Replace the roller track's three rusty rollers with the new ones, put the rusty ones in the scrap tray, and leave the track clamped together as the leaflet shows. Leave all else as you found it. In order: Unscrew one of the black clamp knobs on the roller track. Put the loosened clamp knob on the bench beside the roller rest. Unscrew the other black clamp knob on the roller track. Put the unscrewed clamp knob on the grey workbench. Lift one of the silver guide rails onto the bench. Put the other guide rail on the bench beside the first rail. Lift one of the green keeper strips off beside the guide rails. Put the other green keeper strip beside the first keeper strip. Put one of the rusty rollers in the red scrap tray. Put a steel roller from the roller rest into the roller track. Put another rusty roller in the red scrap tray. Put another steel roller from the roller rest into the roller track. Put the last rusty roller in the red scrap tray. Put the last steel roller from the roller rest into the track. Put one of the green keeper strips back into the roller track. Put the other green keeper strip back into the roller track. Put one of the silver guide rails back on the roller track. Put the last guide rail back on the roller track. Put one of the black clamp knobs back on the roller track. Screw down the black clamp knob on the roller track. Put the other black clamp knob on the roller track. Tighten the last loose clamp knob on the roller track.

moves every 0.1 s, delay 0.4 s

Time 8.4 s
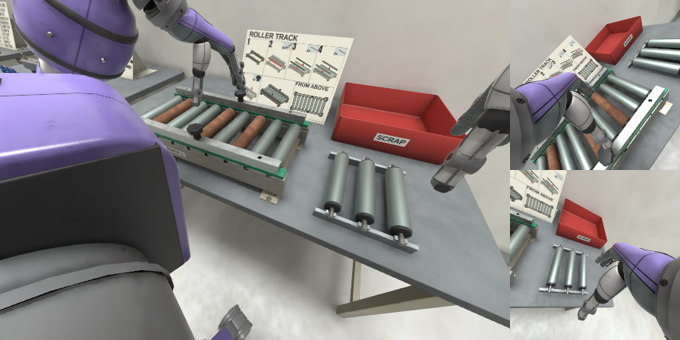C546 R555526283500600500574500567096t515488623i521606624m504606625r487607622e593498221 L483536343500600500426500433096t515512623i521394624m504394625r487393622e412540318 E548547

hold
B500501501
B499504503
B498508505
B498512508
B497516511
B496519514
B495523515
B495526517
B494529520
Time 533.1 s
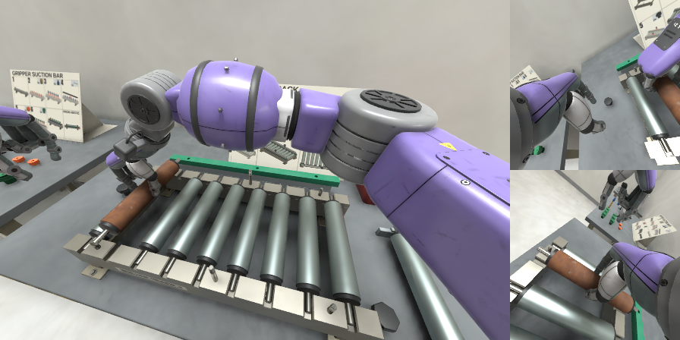C539 R436562317500600500402500522020t515522624i514569625m507544563r490542556e532520299 L396542315500600500500500400026t515482624i515424625m507457574r490460566e371523226 E500539

R500495500
R500489499
R503481499e502488499
R507477499500501500500e507481499
R518477497500502500500
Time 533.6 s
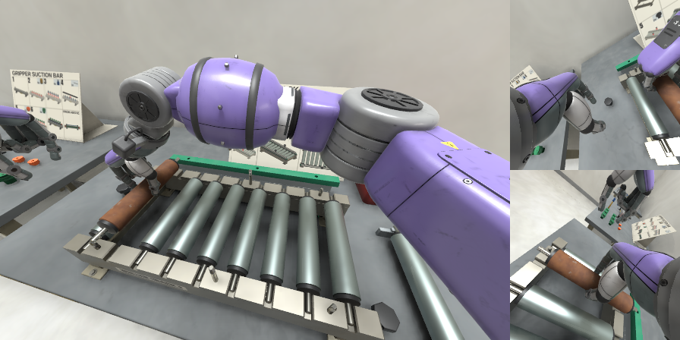C539 R436561317500600500402500522020t515522624i514569625m507544563r490542556e532519299 L396542315500600500500500400026t515482624i515424625m507457574r490460566e371523226 E500539

R530481495499504500500e532485501
R543488493499505500500 Le500498499
R552496492500506500500e554494498
R555501492500506500500 Le500504502
R555498492500506500500e555496490
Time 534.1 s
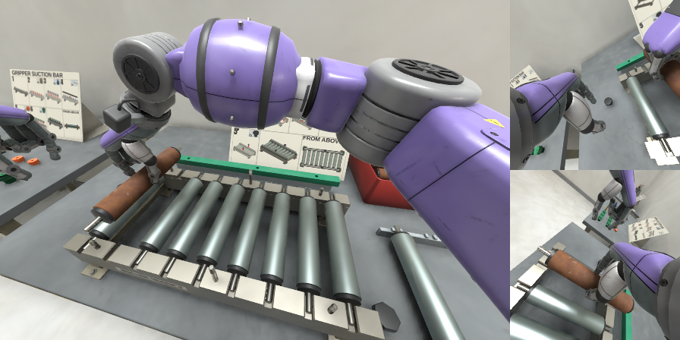C539 R442551316500600500403500524020t515522624i514569625m507544563r490542556e536512298 L396542314500600500500500400026t515482624i515424625m507457574r490460566e371523226 E500539

R555501491499506499500 Le500502501
R555499492499506499500e551499482
R556500492499506499500
R555497493500506500500
R555499492499506499500e547504470
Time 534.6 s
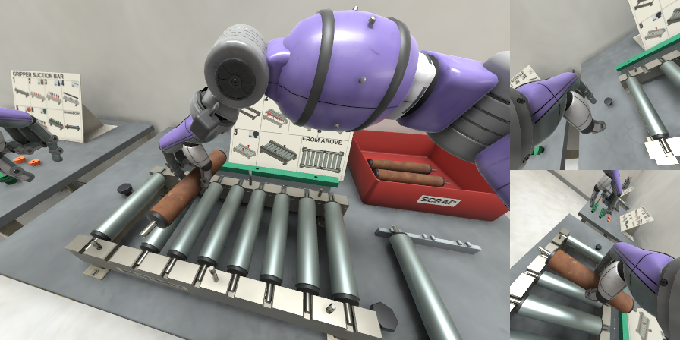C539 R472556313499600501407499536020t515522624i514569625m507544563r490542556e567517295 L399549316500600500499500400026t515482624i515424625m507457574r490460566e373529227 E500539

R556499491499507499500 Le500500500
R555499491499507499500
R554498491500506500500
R554500491500506499500
R555500492499506499500
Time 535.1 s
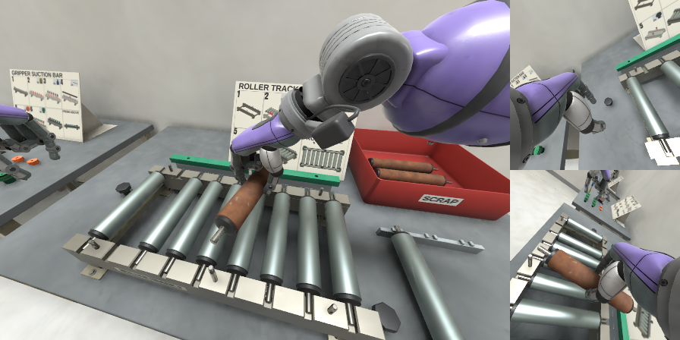C539 R500549308500600500411499546020t515522624i514569625m507544563r490542556e592511283 L396542314500600500500500400026t515482624i515424625m507457574r490460566e371523226 E500539

R555499492499506500500
R555499492499506499500
R554499494500507499500
R552500498500508499500
R549499505500511500500
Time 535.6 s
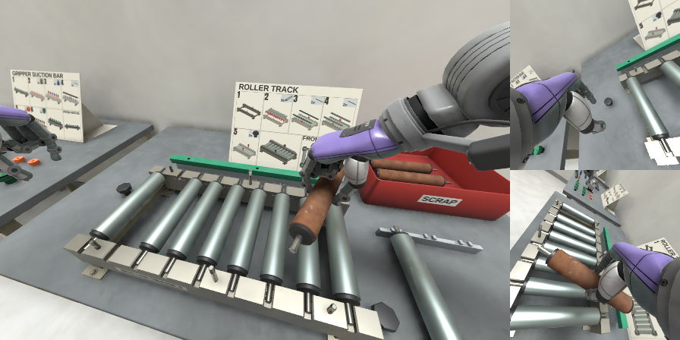C539 R530550303499600500417499556020t515522624i514569625m507544563r490542556e614517259 L396542315500600500500500400026t515482624i515424625m507457574r490460566e371523226 E500539

R544500512499513500500
R539501517499513499500
R538501519500514499500
R536500518500514499500t501529491m500501500r500501500
R537500518500515499500
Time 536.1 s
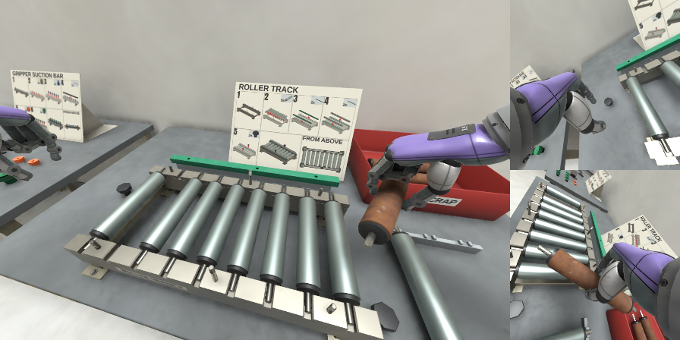C539 R558550302499600501428499570020t515522624i514569625m507544563r490542556e623523234 L396542315500600500500500400026t515482624i515424625m507457574r490460566e371523226 E500539

R536501518500515500500
R536501519500514500500
R536501519501514499500
R536501519501514499500
R536501519500514500500
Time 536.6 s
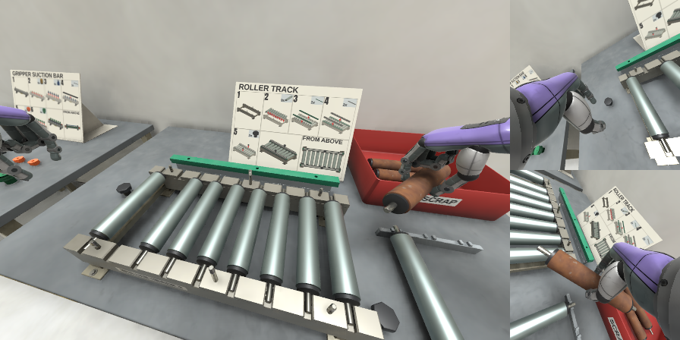C539 R579551312500600500449500586020t514522624i514569625m507545563r490543556e624524229 L396542315500600500500500400026t515482624i515424625m507457574r490460566e371523226 E500539

R535501518500514500500
R536501518500515499500
R535501518501514499500
R533502522501515499500e498496513
R529504524500515499500 Le500500500
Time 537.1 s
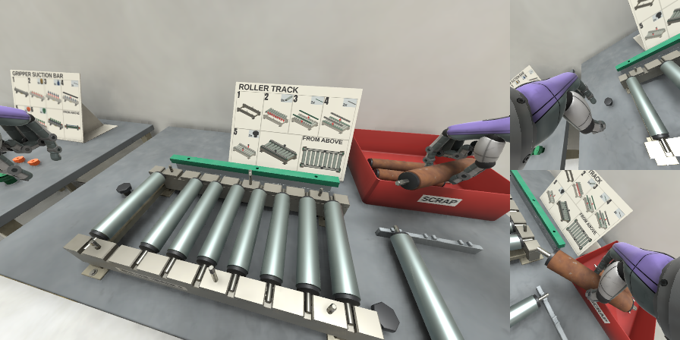C539 R599552323499600500474500597020t514522624i514569625m507545563r490543556e624524230 L396542315500600500500500400026t515482624i515424625m507457574r490460566e371523226 E500539

R522508527500515499500e495497522
R517513529501515500500 Le500502501
R510521523501511499500e496500517
R505531515500507499500 Le500503501
R502528508t504529491e499502503
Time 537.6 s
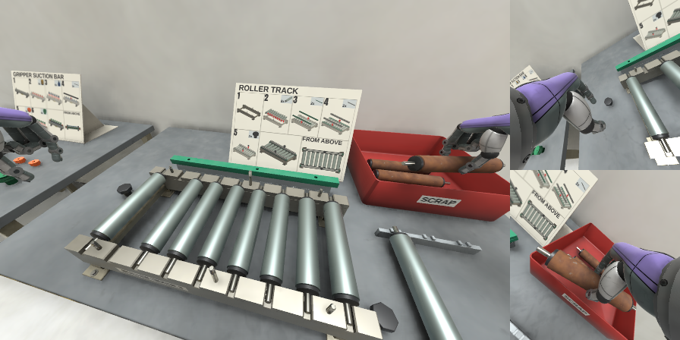C539 R620561333500600499503501600020t514522624i514569625m507545563r490543556e624530236 L399549316500600500499500400026t515482624i515424625m507457574r490460566e373529227 E500539

R500528502 Le500503501
R499517501e501501498
R499513499
R500503500501501500500
hold
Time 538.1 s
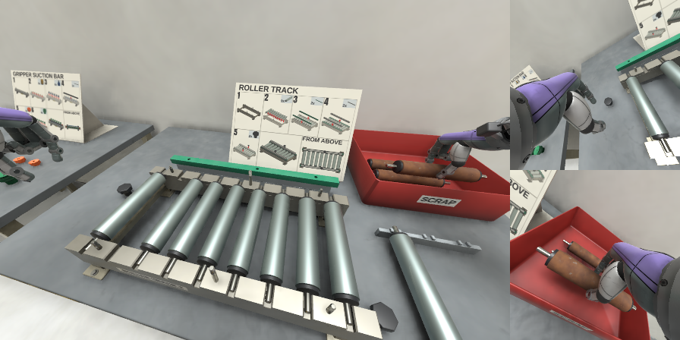C539 R625575342500600500518500598020t514522624i514569625m507545563r490543556e622532244 L399549316500600500499500400026t515482624i515424625m507457574r490460566e373529227 E500539

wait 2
R499500500
R499502499
R500503499
R500503499
R500504499
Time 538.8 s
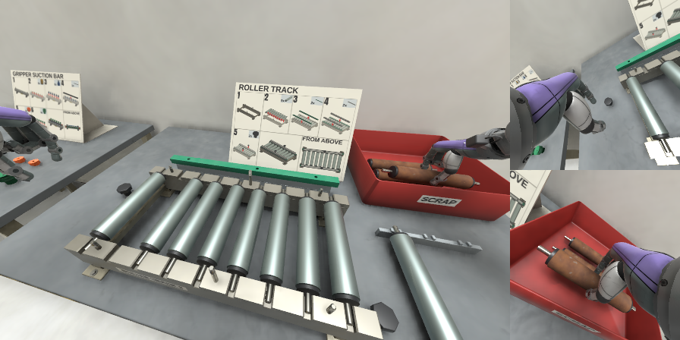C539 R622574344500600500518500598020t514522624i514569625m507545563r490543556e621526245 L396543315500600500500500400026t515482624i515424625m507457574r490460566e371524226 E500539

R500504499
R499504499
R499504499
R500503499
R500503499
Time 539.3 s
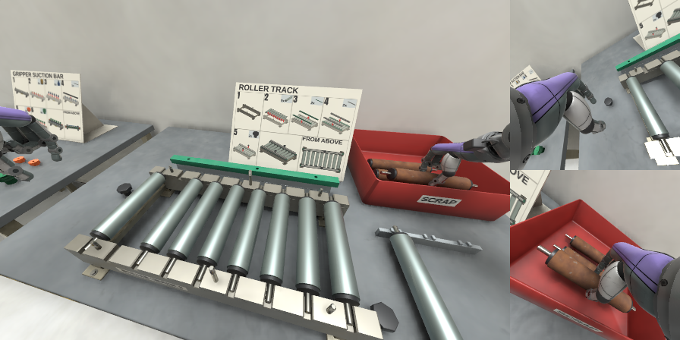C539 R622576343500600500518500598020t514522624i514569625m507545563r490543556e621527244 L396543315500600500500500400026t515482624i515424625m507457574r490460566e371524226 E500539

R499504499
R499504499
R500504500
R500504500
R499504500
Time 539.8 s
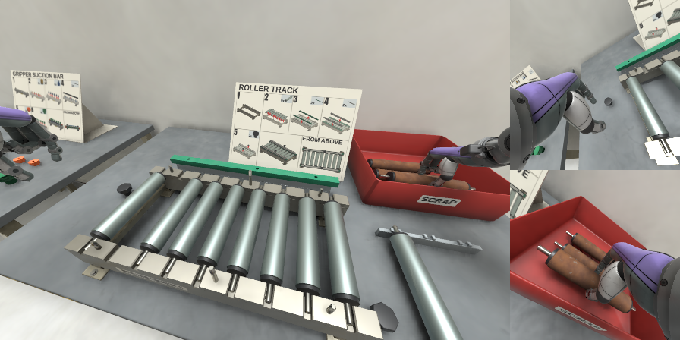C539 R622579343500600500518500598020t514522624i514569625m507545563r490543556e621527244 L396543315500600500500500400026t515482624i515424625m507457574r490460566e371524226 E500539

R499504499
R500504500
R501504500
R500504500
R500504500
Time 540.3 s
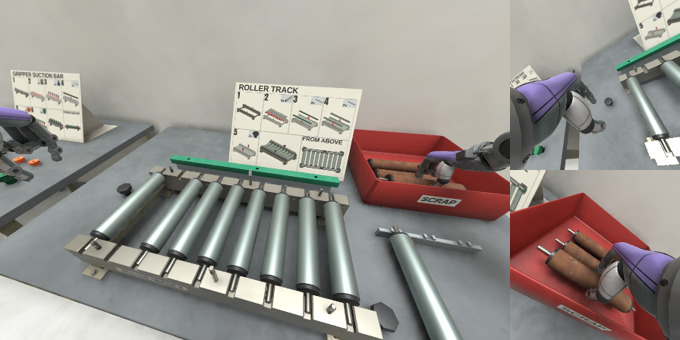C539 R621581343500600500518500598020t514522624i514569625m507545563r490543556e621528244 L396543315500600500500500400026t515482624i515424625m507457574r490460566e371524226 E500539

R500504500
R500504500
R500504500
R500503500
R500504499
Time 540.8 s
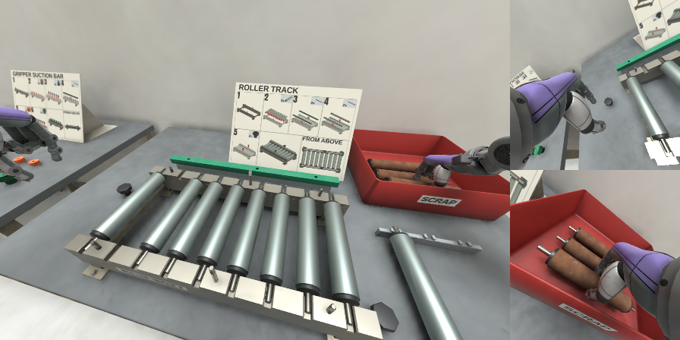C539 R622584343500600500518500598020t514522624i514569625m507545563r490543556e621528244 L396543315500600500500500400026t515482624i515424625m507457574r490460566e371524226 E500539

R500504499
R500504500
R499504500
R500499500
hold
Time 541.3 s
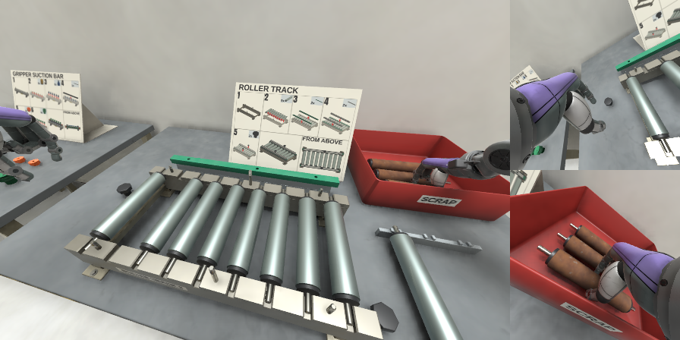C539 R621587343500600500518500598020t514522624i514569625m507545563r490543556e621529244 L396543315500600500500500400026t515482624i515424625m507457574r490460566e371524226 E500539

R500499500
hold
hold
hold
R500500500t503526492i505475492
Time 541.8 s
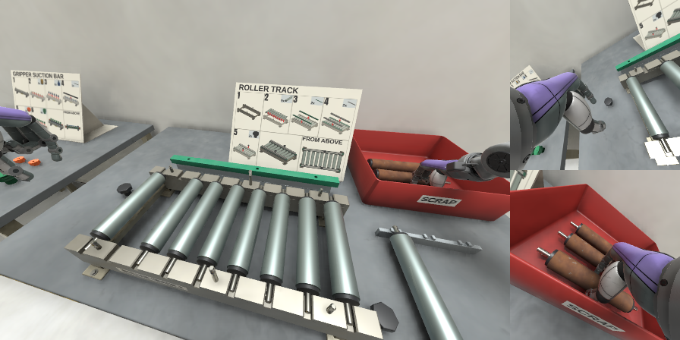C539 R622588343500600500518500598020t514522624i514569625m507545563r490543556e621529245 L396543315500600500500500400026t515482624i515424625m507457574r490460566e371524226 E500539

Rt501512498i502489498
Rt500499500i500501500
R499500500
Rt499498500i499501500
Rt500498500i500501500
Rt500497500i500503500
Rt500496500i500506500m500499505r500498504
Rt500498500i500505500m500498507r500499505
Rt501499500m500498508r500499506
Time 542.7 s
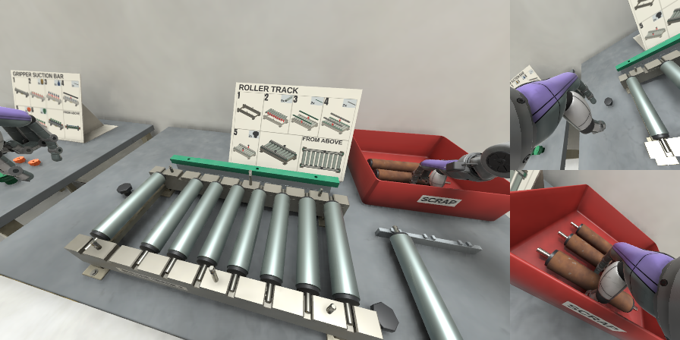C539 R621588343500600500518500598024t514519624i514572625m507545563r490543556e621529244 L396543315500600500500500400026t515482624i515424625m507457574r490460566e371524226 E500539

Rm500500506r500499506
Rm500501504r500499505
Rm500501503
hold
Rt500501500
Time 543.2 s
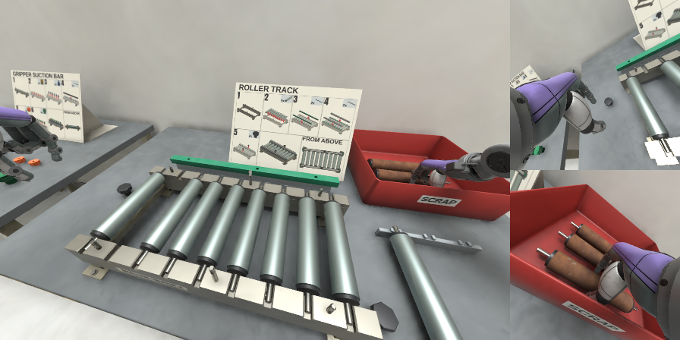C539 R621588343500600500518500598029t514516624i514577625m507543569r490542560e621529244 L396543315500600500500500400026t515482624i515424625m507457574r490460566e371524226 E500539

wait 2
R500497500
R500492500
R501486500
R501481499
R500474499
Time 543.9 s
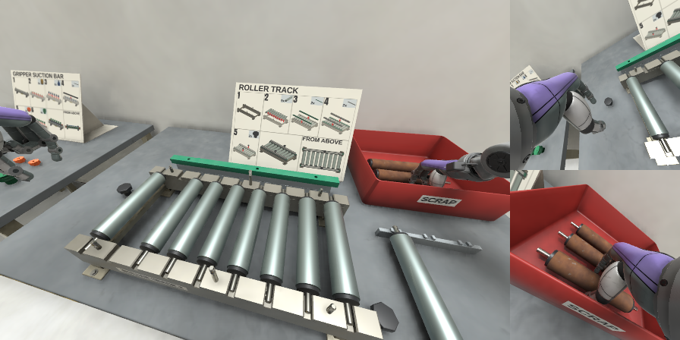C539 R621588343500600500518500598029t515516624i514577625m507544574r490541565e621529244 L396543315500600500500500400026t515482624i515424625m507457574r490460566e371524226 E500539

R499469499500499500500
R498463495500498500500
R497460490500497500500
R496463484499496500500
R494470481499493500500
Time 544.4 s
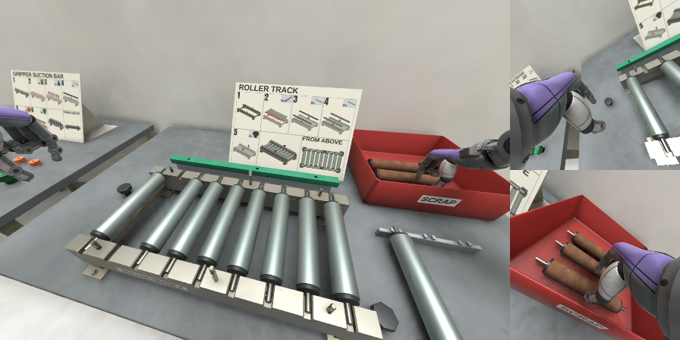C539 R622577342500600500518500598029t515516624i514577625m507544574r490541565e621528244 L396543315500600500500500400026t515482624i515424625m507457574r490460566e371524226 E500539

R491480481500490500500
R490492483500488500500
R490497485500486501500
R489500485499486501500
R489500486499486500500
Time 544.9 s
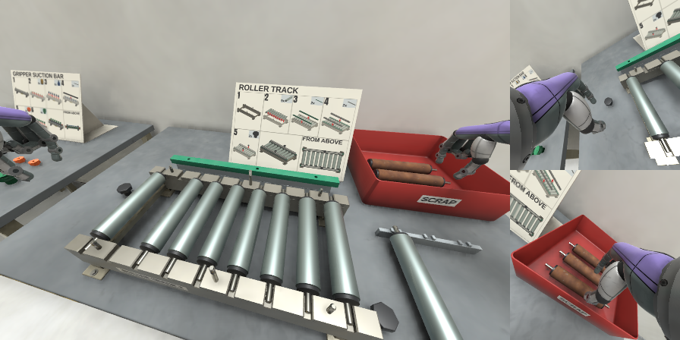C539 R619559335500600500508500600029t515516624i514577625m507544574r490541565e622525238 L396543315500600500500500400026t515482624i515424625m507457574r490460566e371524226 E500539

R490500486500486500500
R489500485500486501500
R489501485500486501500
R489501485500486500500
R490501485499486500500
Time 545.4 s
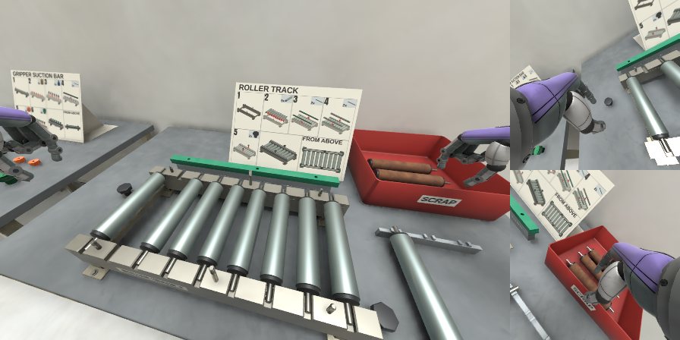C539 R613557327500600500483500598029t515516624i514577625m507544574r490541565e623525231 L396543315500600500500500400026t515482624i515424625m507457574r490460566e371524226 E500539

R489500485499486500500
R489500486500486500500
R490500486500486500500
R490500486499486501500
R489500486499486501500
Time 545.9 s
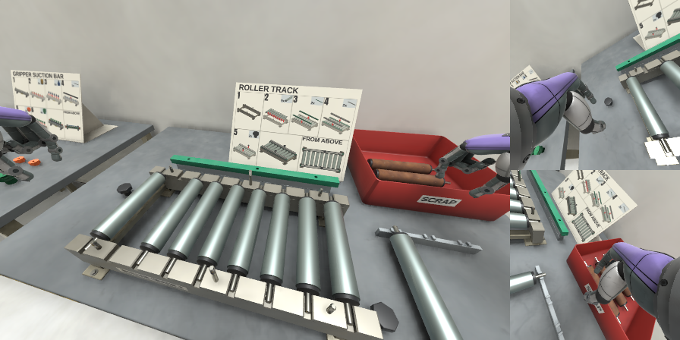C539 R607558318500600500457500590029t515516624i514577625m507544574r490541565e624525226 L396543315500600500500500400026t515482624i515424625m507457574r490460566e371524226 E500539

R489500485500486500500
R489500485500487500500
R488502484499486500500
R487504483499487500500e500504494
R485505481500488501500
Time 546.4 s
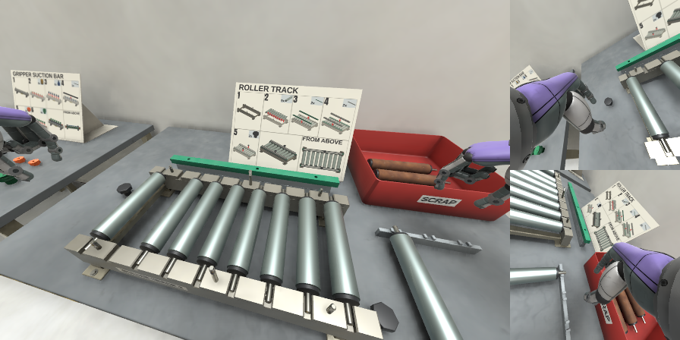C539 R601558310500600500435500576029t515516624i514577625m507544574r490541565e624525223 L396543315500600500500500400026t515482624i515424625m507457574r490460566e371524226 E500539

R483506480500488501500
R482507480500488500500
R482509479499488500500
R482509479499489500500
R482509480500489500500e499504491
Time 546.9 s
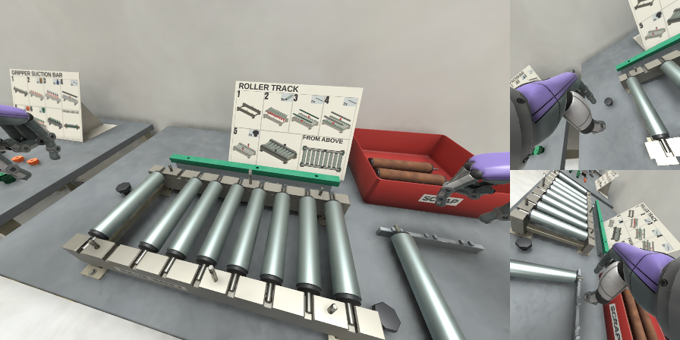C539 R594558300500600501418500557029t515516624i514577625m507544574r490541565e624525218 L396542314500600500500500400026t515482624i515424625m507457574r490460566e371523226 E500539

R482509480500488501500 Le500497498
R483510480499488501500e499502493
R483514481499489500500 Le500496498
R486520485500492500500e499505494
R491523490500495500500 Le500497498
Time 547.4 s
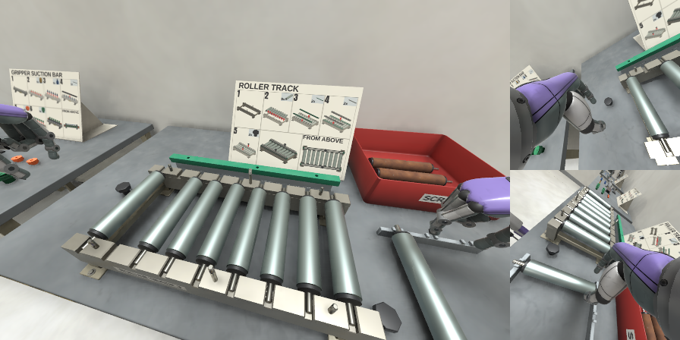C539 R584563289500600501407500538029t515516624i514577625m507544574r490541565e624524213 L396541314500600500500500400026t515482624i515424625m507457574r490460566e371523226 E500539

R495524494e500506498
R499520498500499500500 Le500496498
R500515499e500504500
R500509500
R500505500
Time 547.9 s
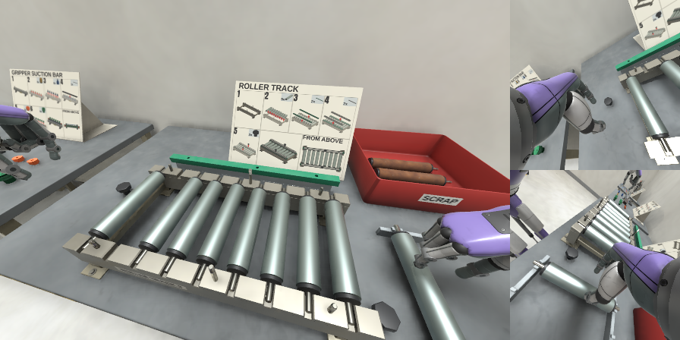C539 R577573281500600500403500523029t515516624i514577625m507544574r490541565e623525209 L396541314500600500500500400026t515482624i515424625m507457574r490460566e371523226 E500539

hold
hold
hold
hold
R500501500
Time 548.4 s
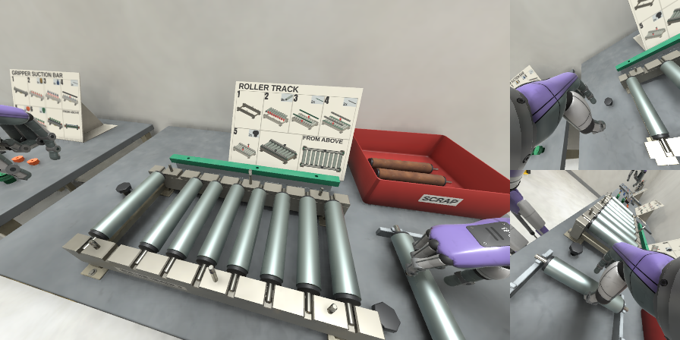C539 R577579281500600500402500522029t515516624i514577625m507544574r490541565e623526209 L396542314500600500500500400026t515482624i515424625m507457574r490460566e371523226 E500539

R500503500
R500504500
R500505500
R500505500
R500505499
R500504499
R501504500
R501505500
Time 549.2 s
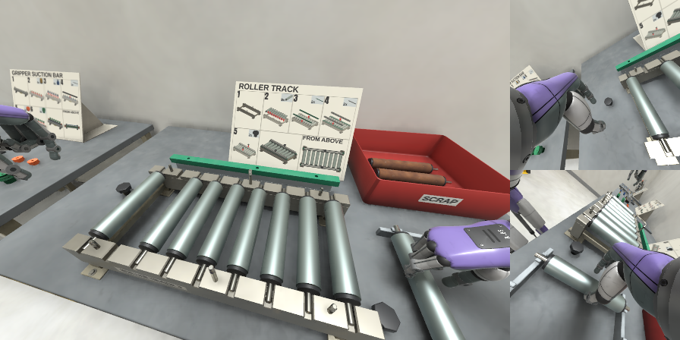C539 R577581281500600500403500522029t515516624i514577625m507544574r490541565e623526209 L396542314500600500500500400026t515482624i515424625m507457574r490460566e371523226 E500539

R500505500
R500505500
R500505500
R500504500
R500504500
